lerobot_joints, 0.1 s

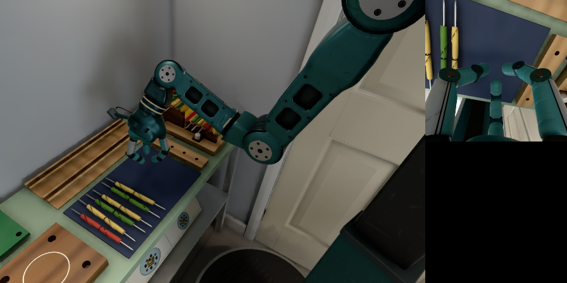R joints -24 10 102 37 -95 113, 405 213 77, 6 1 -100, 14 -99 0, 23, tips 0 -20 152, 17 10 152, -17 10 152. Torso joints 717. Base. Camera -108 453 653, 54 -50 -67, -60 -79 10
{"j1.pos": -23.8, "j2.pos": 10.1, "j3.pos": 101.9, "j4.pos": 37.5, "j5.pos": -94.8, "j6.pos": 113.3, "grip.pos": 15, "thumb_x.pos": 0.0, "thumb_y.pos": -19.8, "thumb_z.pos": 152.3, "index_x.pos": 16.9, "index_y.pos": 9.8, "index_z.pos": 152.2, "middle_x.pos": -17.0, "middle_y.pos": 9.8, "middle_z.pos": 152.3, "t1.pos": 716.8, "forward.pos": 0.0, "left.pos": 0.0, "turn_left.pos": 0.0}

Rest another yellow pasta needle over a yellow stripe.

{"j1.pos": -30.9, "j2.pos": 12.3, "j3.pos": 96.3, "j4.pos": 39.4, "j5.pos": -96.7, "j6.pos": 109.2, "grip.pos": 15, "thumb_x.pos": 0.0, "thumb_y.pos": -19.8, "thumb_z.pos": 152.3, "index_x.pos": 16.9, "index_y.pos": 10.0, "index_z.pos": 152.1, "middle_x.pos": -16.7, "middle_y.pos": 10.1, "middle_z.pos": 152.4, "t1.pos": 716.8, "forward.pos": -0.1, "left.pos": 0.0, "turn_left.pos": 0.0}
